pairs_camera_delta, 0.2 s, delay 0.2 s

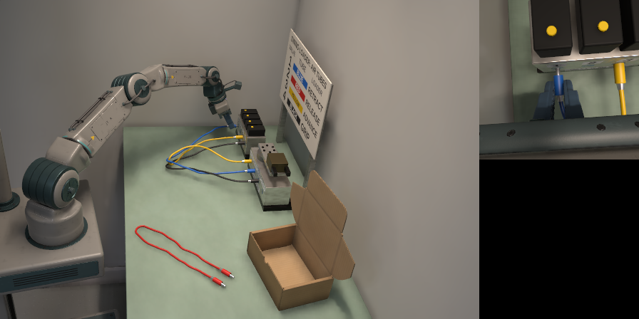R -33 -134 1967, 36 72 60, 20 57 -80, 11. Base. Camera 1913, 10 -82 -56

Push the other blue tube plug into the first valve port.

position x=+16 y=+0 z=+5 rotation rx=-0.1 ry=+0.3 rz=-0.2 grip=-11 | base forward=+0 left=+0 turn_left=+0.1
